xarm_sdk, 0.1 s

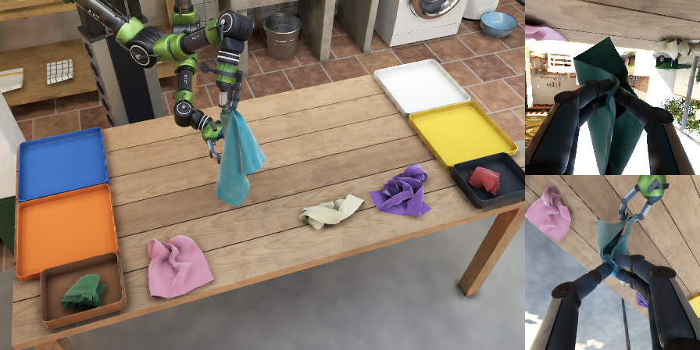R 680 4 457, 0 0 -100, -53 85 0, 3, tips 0 -9 145, 12 12 147, -12 11 147. L 609 23 162, 93 -20 -32, 22 98 3, 0, tips 0 9 145, 12 -7 147, -12 -9 147. Base. Camera 1622 -606 1393, -53 41 -74, 62 79 0
right.set_servo_cartesian([679.9, 3.5, 457.2, 180.0, -0.3, -148.0])
right.set_gripper_position(21)
right.move_thumb(0.0, -8.5, 145.2)
right.move_index(11.5, 11.9, 147.0)
right.move_middle(-11.5, 11.5, 146.5)
left.set_servo_cartesian([608.6, 23.4, 162.1, 174.3, 71.3, 162.0])
left.set_gripper_position(0)
left.move_thumb(0.0, 9.2, 145.4)
left.move_index(11.5, -7.2, 147.0)
left.move_middle(-11.5, -8.6, 146.6)
base.move(0.0, 0.0, 0.0)

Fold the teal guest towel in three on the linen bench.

right.set_servo_cartesian([679.8, 3.6, 457.4, 180.0, -0.2, -148.1])
right.set_gripper_position(0)
right.move_thumb(0.0, -0.9, 142.3)
right.move_index(11.5, 5.8, 144.7)
right.move_middle(-11.5, 4.8, 144.0)
left.set_servo_cartesian([608.5, 23.4, 162.1, 174.3, 71.3, 162.1])
left.move_thumb(0.0, 4.2, 145.4)
left.move_index(11.5, -1.2, 147.0)
left.move_middle(-11.5, -3.7, 146.5)
base.move(0.1, 0.0, 0.0)
